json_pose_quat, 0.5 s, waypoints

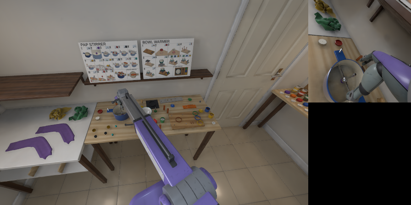R 851 90 142, 1 -1 -100, 97 23 0, 93, tips 15 -9 122, 23 102 120, 6 99 124, -9 32 79, -18 32 70. Base. Camera 31 136 892, 66 -31 -69, -43 -90 0
{"arm": {"position": [0.851, 0.090, 0.142], "rotation": [0.007, 0.621, 0.784, -0.003], "gripper": 0.093, "thumb": [0.015, -0.009, 0.122], "index": [0.023, 0.102, 0.120], "middle": [0.006, 0.099, 0.124], "ring": [-0.009, 0.032, 0.079], "little": [-0.018, 0.032, 0.070]}, "base": [0.000, 0.000, 0.000]}

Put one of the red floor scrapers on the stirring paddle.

{"arm": {"position": [0.832, 0.078, 0.141], "rotation": [0.011, 0.658, 0.753, -0.004], "gripper": 0.079, "thumb": [0.015, 0.001, 0.122], "index": [0.024, 0.093, 0.122], "middle": [0.006, 0.091, 0.123], "ring": [-0.009, 0.031, 0.078], "little": [-0.018, 0.033, 0.071]}}
